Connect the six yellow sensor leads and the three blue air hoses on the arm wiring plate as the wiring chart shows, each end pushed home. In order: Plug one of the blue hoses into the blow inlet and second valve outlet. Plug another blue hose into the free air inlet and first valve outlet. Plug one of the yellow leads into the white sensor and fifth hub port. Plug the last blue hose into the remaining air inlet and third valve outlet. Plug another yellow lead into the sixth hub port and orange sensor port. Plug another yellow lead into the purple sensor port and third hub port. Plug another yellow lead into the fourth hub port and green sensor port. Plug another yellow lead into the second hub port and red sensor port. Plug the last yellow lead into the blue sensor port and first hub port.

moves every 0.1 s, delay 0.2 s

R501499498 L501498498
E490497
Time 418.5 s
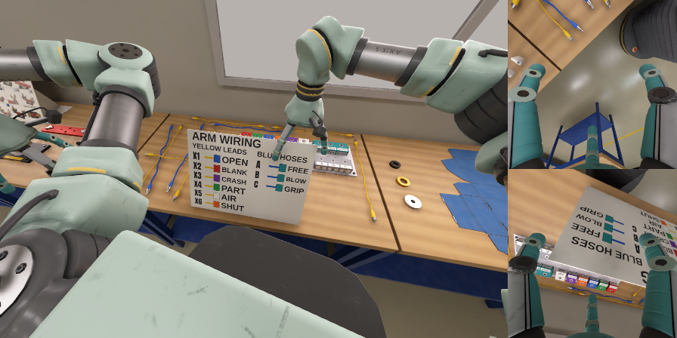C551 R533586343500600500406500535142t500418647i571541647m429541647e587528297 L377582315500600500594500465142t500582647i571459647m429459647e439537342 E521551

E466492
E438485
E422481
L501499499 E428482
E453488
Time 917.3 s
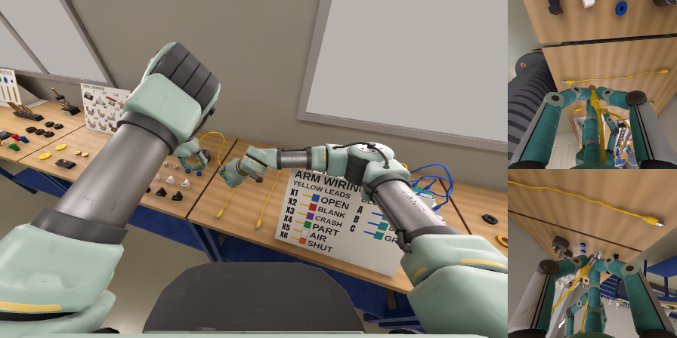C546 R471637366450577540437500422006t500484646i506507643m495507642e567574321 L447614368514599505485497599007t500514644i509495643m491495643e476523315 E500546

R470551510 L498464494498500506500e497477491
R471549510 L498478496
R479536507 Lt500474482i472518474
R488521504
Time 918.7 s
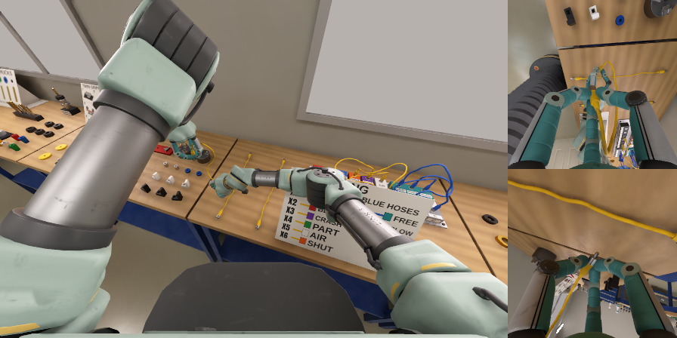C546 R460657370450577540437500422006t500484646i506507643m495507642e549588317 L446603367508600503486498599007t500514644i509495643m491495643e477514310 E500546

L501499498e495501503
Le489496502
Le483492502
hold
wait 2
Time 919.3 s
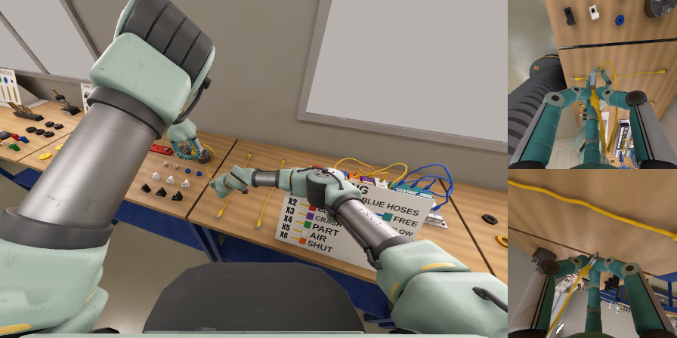C546 R460657370450577540437500422006t500484646i506507643m495507642e549588317 L446603366508600503486498599007t500514644i509495643m491495643e474511310 E500546

hold
hold
R500499498t500520489i485487487m515487487 L500497498t500473481m526522474
R499500499t500508495i497494496m503495496 L500495498500501500500
R498502499t500492500i513504503m486504503 L500491498500503501500
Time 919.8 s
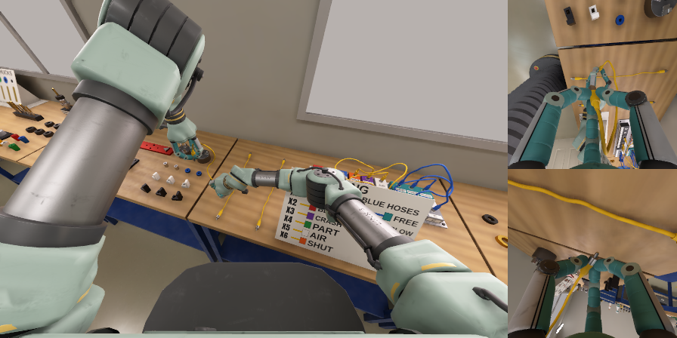C546 R460657370450577540437500422007t500484646i506507643m495507642e549588317 L446603367508600503486498599007t500514644i509495643m491495643e473510310 E500546

R497504499t500486501i520508504m479509504 L500488498500505502500
R496506499t500485501i521509504m477509504 L500484497500507503500
R496507500t500491501i512506502m487506502 L500481497500508503500
R496508500i504502501m495502501 L500480497499509503500t500473482i473519475
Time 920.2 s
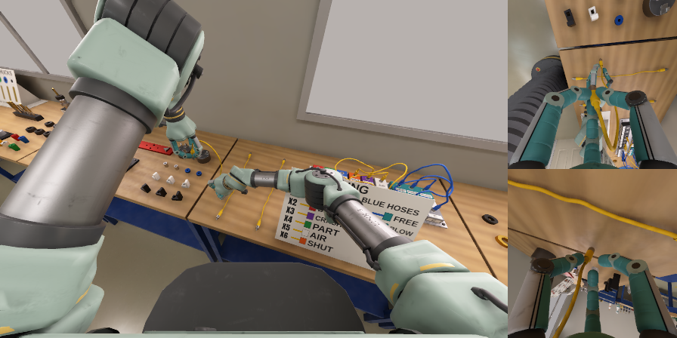C546 R459658371450577540437500422037t500472646i523513646m478513646e548589316 L446601366506600502490498599007t500514644i508495643m491495643e474509309 E500546

R495508500t500501500 L500479497499510503500
R495508500 L499480497499510503500
R495507500m501500500 L500480497499509503500
R496506500 L500482497499508503500
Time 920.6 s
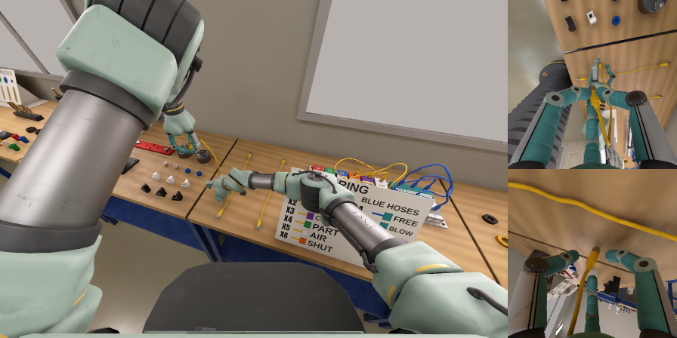C546 R457661371450577540437500422046t500469647i527515647m473515647e544591315 L446595366503600501500499600007t500514644i509495643m491495643e474506307 E500546

R497505499 L500485497499507502500
R498503499 L500489497
hold
R500501499i501500500
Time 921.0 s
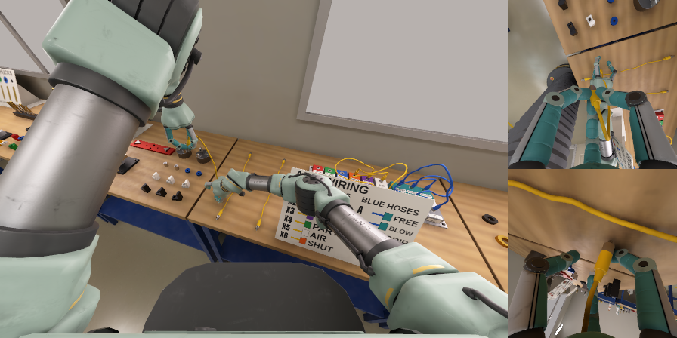C546 R456663372450577540437500422044t500470646i525515647m474515647e542592314 L445590365501600500508500600007t500514644i509495643m491495643e475504306 E500546

hold
R500500498i502500500
R501499498500500499500i503501501
R503497496499499497500i504501501
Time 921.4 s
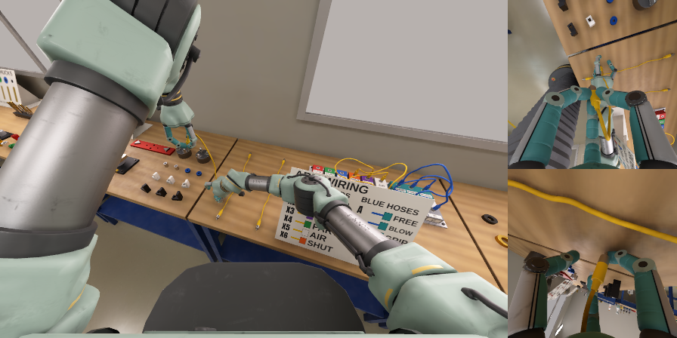C546 R455664372450577540437500422044t500470646i524515646m474515647e541592314 L445590365501600500508500600007t500514644i509495643m491495643e474504306 E500546

R506495495499497493500
R510491492497493489500i505501501
R513487491496491485500i504501501
R514485490495489484500i501500501
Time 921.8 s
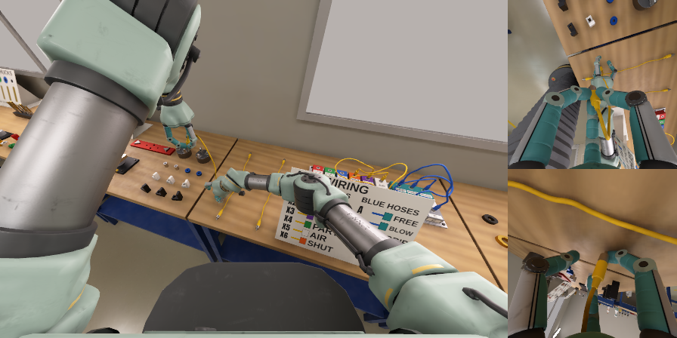C546 R457663371454580538439503420045t500470646i527515646m474515647e541590315 L445590365501600500508500600007t500514644i509495643m491495643e474504306 E500546

R514485490495489484500i499500500
R512488491495491486500
R509490493496493490500i498500499
hold
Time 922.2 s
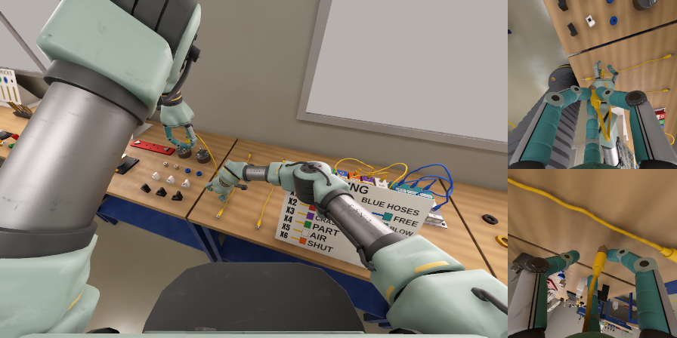C546 R461660368464589529450508414046t500470646i528516647m474515647e540582318 L445590365501600500508500600007t500514644i509496643m491495643e474504306 E500546

R504496497499498497500
hold
R501498498
hold
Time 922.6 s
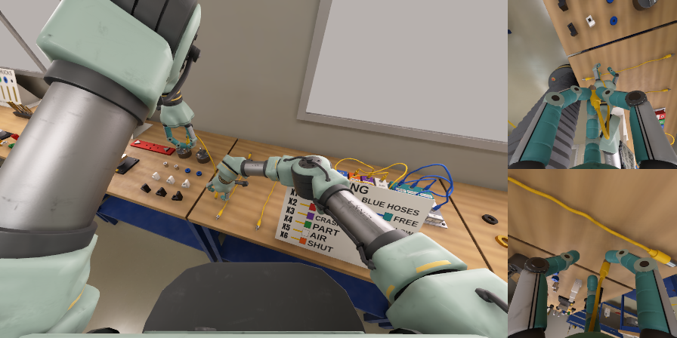C546 R463659368468591526453508412045t500470646i526516646m474515647e539580318 L445590365501600500508500600007t500514644i509496643m491495643e475504306 E500546

hold
hold
hold
R502498498
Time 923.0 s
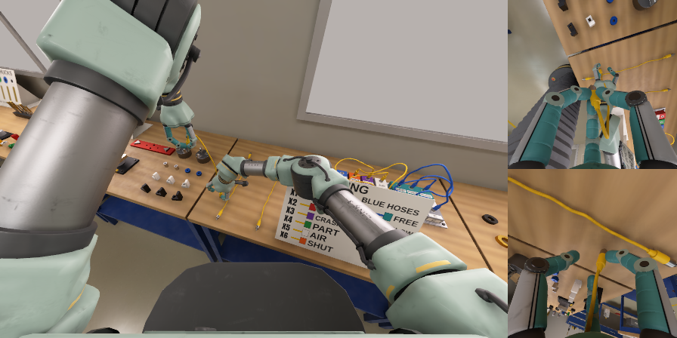C546 R462659368468591526453508412045t500470646i526516646m474515647e538579318 L445590365501600500508500600007t500514644i509496643m491495643e475504306 E500546

hold
hold
hold
hold
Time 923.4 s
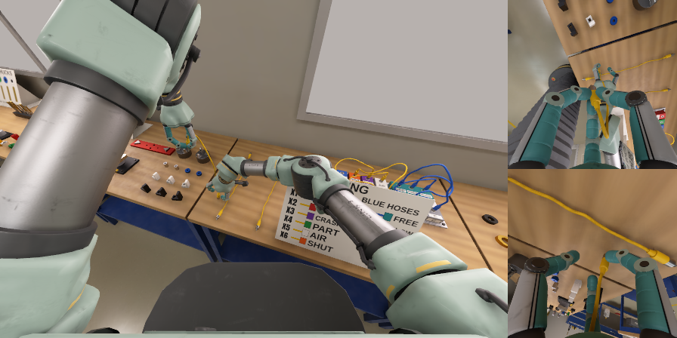C546 R463659368468591526453508412045t500470646i526516646m474515647e539579318 L445590365501600500508500600007t500514644i509495643m491495643e475504306 E500546

hold
Li474518476m526522475
hold
R502497496
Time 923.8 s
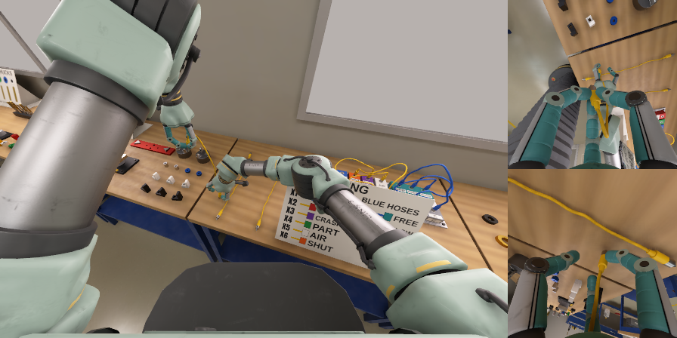C546 R463659368468591526453508412045t500470646i526516646m474515647e539579318 L445590365501600500508500600007t500514644i509495643m491495643e475504306 E500546

R504494494
R508489490
R511484486
R515478481e523480509
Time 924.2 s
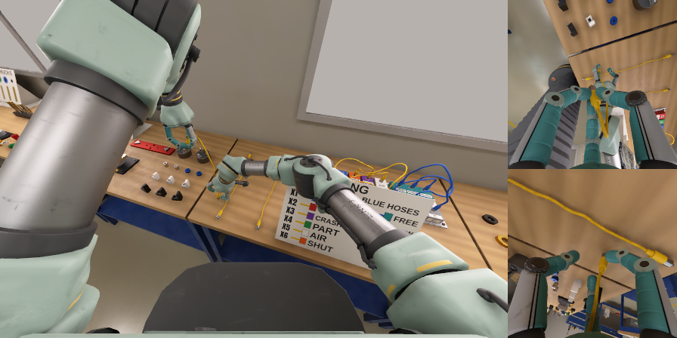C546 R463658366468591526453509412045t500470646i526516646m474515647e541579319 L445590365501600500508500600007t500514644i509495643m491495643e475504306 E500546

R518474477
R519473476
R518474477
R515479481
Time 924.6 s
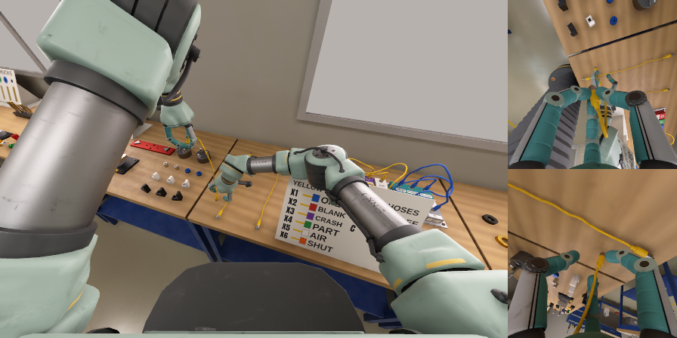C546 R468651361468591526453509412045t500470646i526516646m474515647e549572322 L445590365501600500508500600007t500514644i509495643m491495643e474504306 E500546

R511484485
R507490490
hold
R502496497
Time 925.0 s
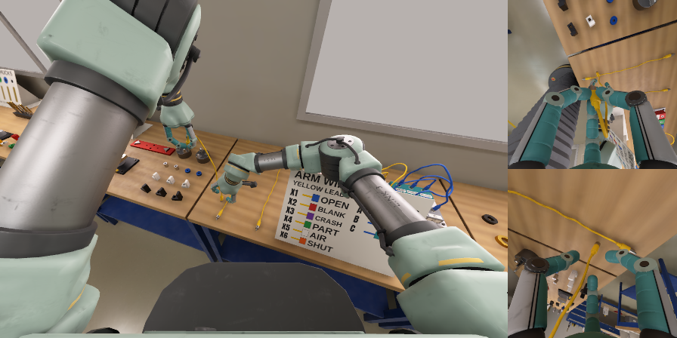C546 R472646356468591526453509412045t500470646i526516646m474515647e555567323 L445590365501600500508500600007t500514644i509495643m491495643e474504306 E500546

hold
hold
hold
hold
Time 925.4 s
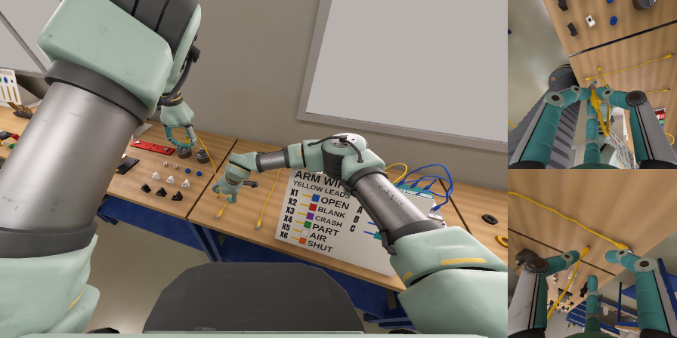C546 R472645356468591526453508412045t500470646i526516646m474515647e555567323 L445590365501600500508500600007t500514644i509495643m491495643e474504306 E500546

hold
hold
hold
hold
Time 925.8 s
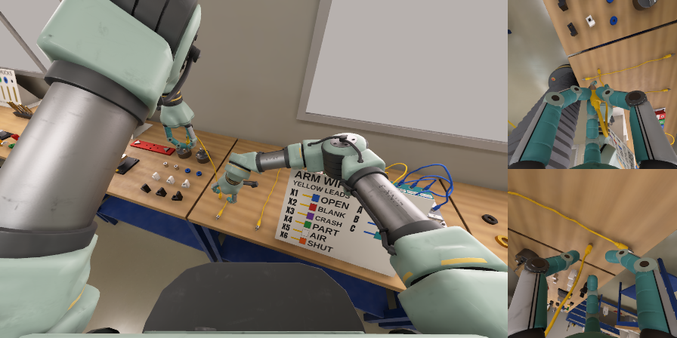C546 R472645356468591526453508412045t500470646i526516646m474515647e555567323 L445590365501600500508500600007t500514644i509495643m491495643e474504306 E500546

hold
hold
R498499497500501500500 L497496497
R496498494500503501500 L493492496501498501500
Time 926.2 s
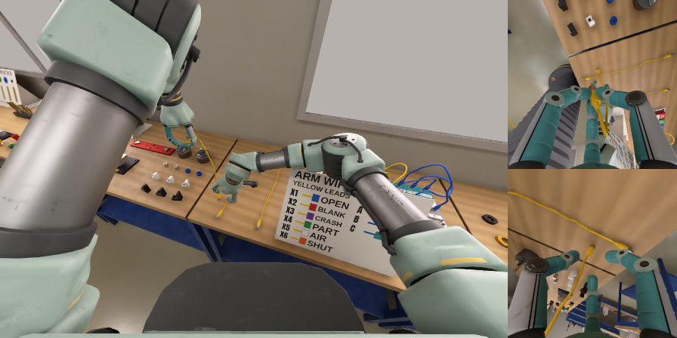C546 R472645356468591526453508412045t500470646i526516646m474515647e555567323 L445590365501600500508500600007t500514644i509495643m491495643e474504306 E500546

R491497490499505503500 L485485493501496501500t500472481i475519477m525522475
R487496486499507504500 L478478491500494500500
R482495482498509506500 L471471488500492500500
R479494479498511507500 L465466487500491500500
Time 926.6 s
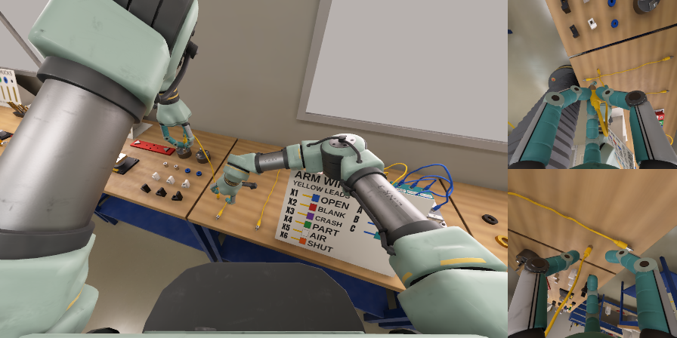C546 R469645353467590527448506415045t500470646i526516646m474515647e554567323 L441586364500600500504500600007t500514644i509496643m491495643e473502305 E500546

R477493478497512508500 L461463486500490500500e482490497
R477493477497513508500 L461462486500490500500
R478494479497512507500 L464464487500490500500
R480494481498510507500 L468468488500492501500
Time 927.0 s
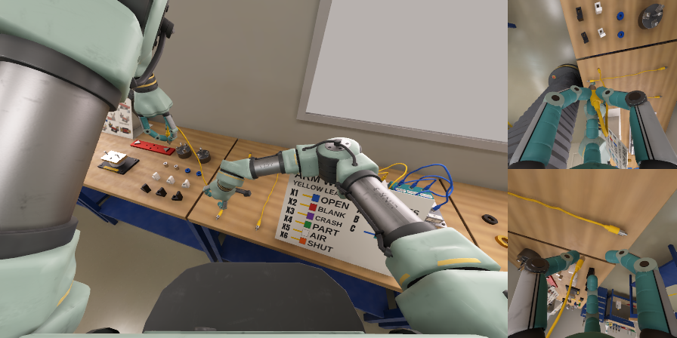C546 R463643348463589528439500421045t500470646i526516646m474515647e552570323 L431576361500600500495500600007t500514644i509496643m491495643e468497303 E500546

R485495485498508505500 L475475490500493501500
R490496488499506504500 L483481492
L490488495500497500500
R498498496 L496493497
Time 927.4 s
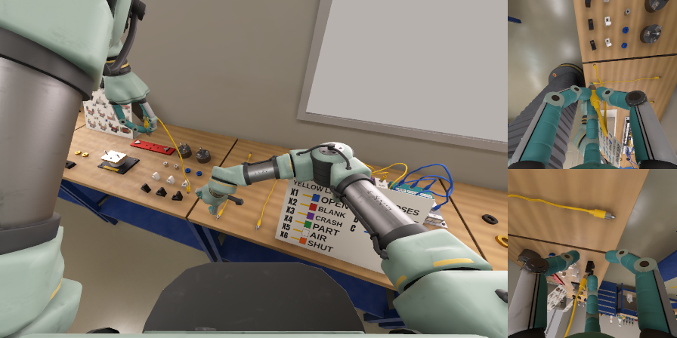C546 R458642343461587530432494427045t500470646i526516646m474515647e549573322 L422568358500600500487500599007t500514644i509496643m491495643e464494301 E500546

hold
hold
hold
hold
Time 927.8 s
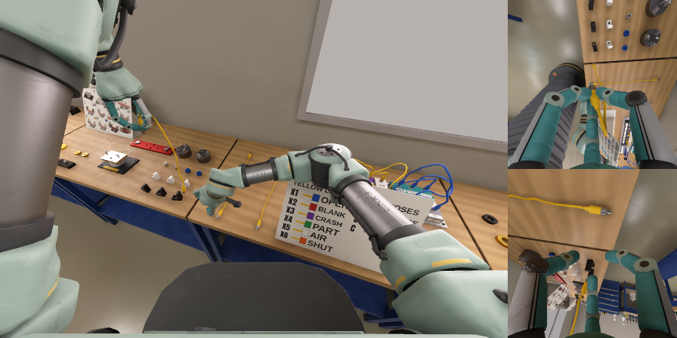C546 R457641342461587530430494428045t500470646i526516646m474515647e548573322 L420566357500600500486500599007t500514644i509496643m491495643e463493301 E500546

hold
hold
L502498498
hold
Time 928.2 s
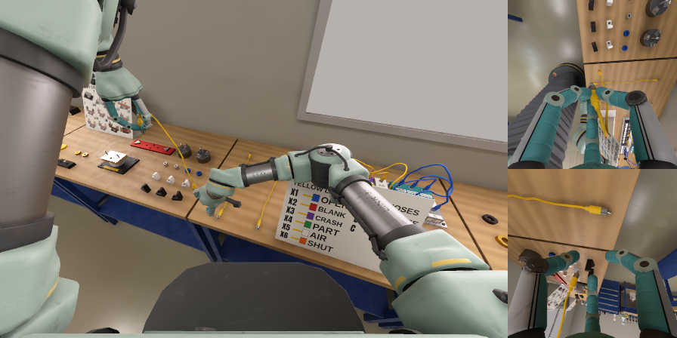C546 R457641342461587531430494428045t500470646i526516646m474515647e548573322 L420566357500600500486500599007t500514644i509496643m491495643e463493301 E500546

hold
B500499499
B499492493
B497479482
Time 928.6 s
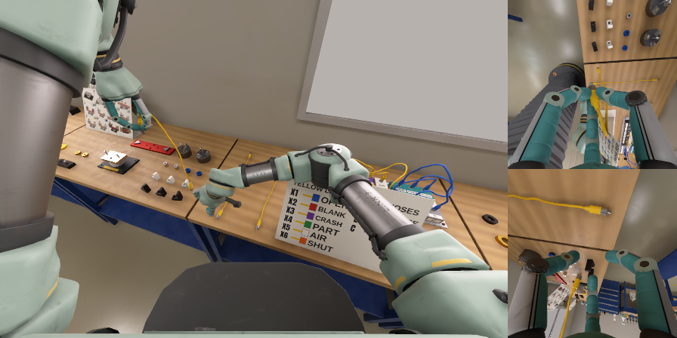C546 R457641342461587530431494428045t500470646i526516646m474515647e549573322 L420566357500600500486500599007t500514644i509496643m491495643e463493301 E500546

B496468473
R509497498 B496465471
R508497498 B497474478
hold
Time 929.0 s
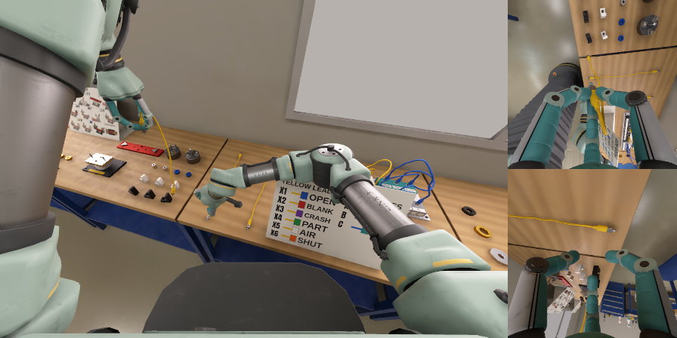C546 R458641342460587531430493428045t500470646i526516646m474515647e547573322 L422566357499600500486500599007t500514644i509496643m491495643e462493300 E500546

hold
hold
hold
hold
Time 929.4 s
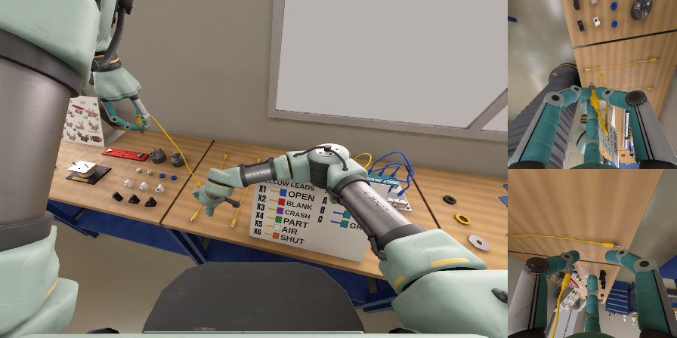C546 R456642342461587530431494428045t500470646i526516646m474515647e548573322 L419567357500600500486500599007t500514644i509496643m491495643e462493301 E500546

hold
hold
hold
Li475518478m525523475
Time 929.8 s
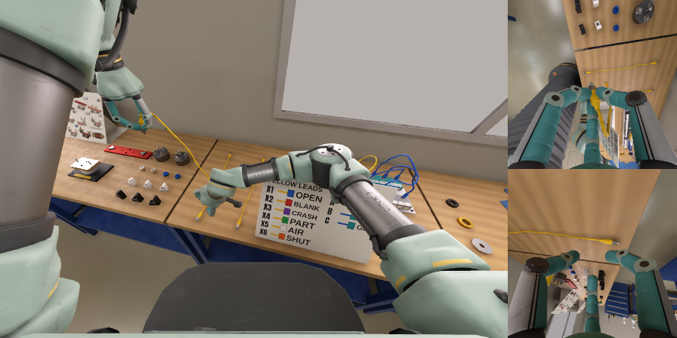C546 R458641342460587531430494428045t500470646i526516646m474515647e550573322 L422566357500600500486500599007t500514644i509496643m491495643e464493301 E500546

hold
hold
hold
hold
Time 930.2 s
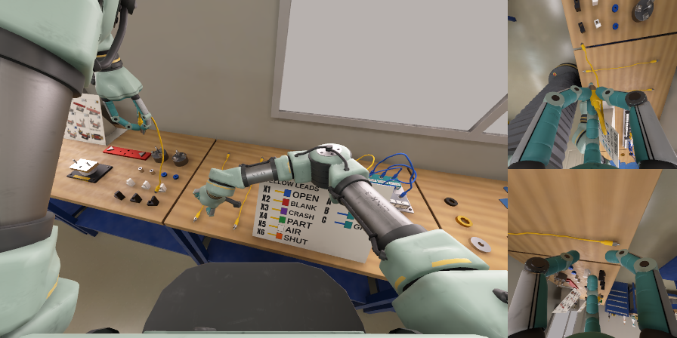C546 R457642342461587530431494428045t500470646i526516646m474515647e549573322 L420566357500600500486500599007t500514644i509496643m491495643e463493301 E500546

hold
R502498499 L504500498
R499499500 L501504498
R496500502 L500510498
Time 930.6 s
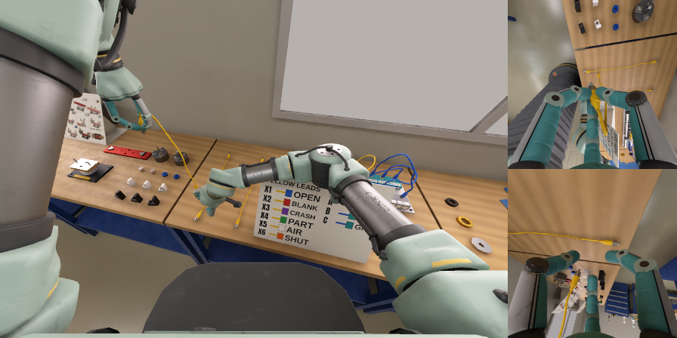C546 R457641342461587531430494428045t500470646i526516646m474515647e548573322 L421566357500600500486500599007t500514644i509496643m491495643e463493301 E500546

R495501503 L500516499
R494501505 L501521499
R493501505 L502525499
R493501506 L503527498
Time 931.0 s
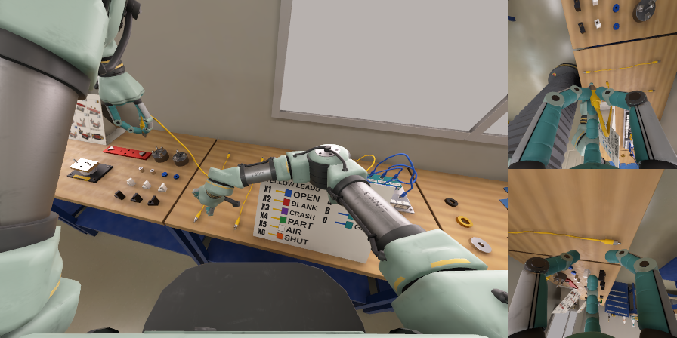C546 R456642344461587531431494428045t500470646i526516646m474515647e547573322 L421572357500600500486500599007t500514644i509496643m491495643e464495302 E500546

R492502506500500501500 L503527498
R492502506 L503528498
R492502506 L502528499
R493501506 L502526499
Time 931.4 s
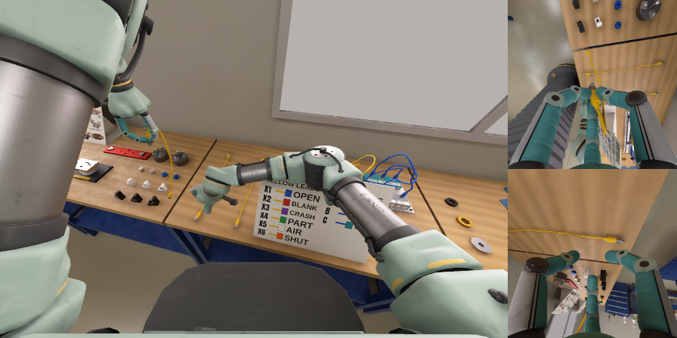C546 R453643345460587530431493428045t500470646i526516646m474515647e544575321 L421580357500600500486500599007t500514644i509496643m491495643e464498305 E500546

R494501505 L502523499
R495500504 L502517498
L502512498
R499499501
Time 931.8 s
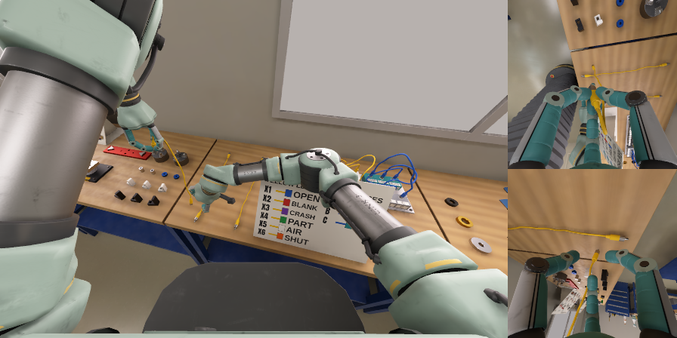C546 R450644348460587530431493428045t500470646i526516646m474515647e542575320 L421588357500600500486500599007t500514644i509496643m491495643e465502307 E500546

hold
hold
hold
Li476518479
